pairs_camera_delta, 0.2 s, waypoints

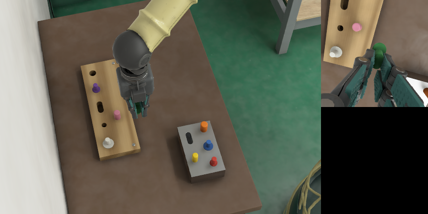R -58 -2 1363, 1 53 85, 97 -20 11, 12. Camera 2097, -2 -53 -85

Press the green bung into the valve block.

position x=+35 y=+14 z=-9 rotation rx=-0.1 ry=+0.2 rz=-0.1 grip=-12
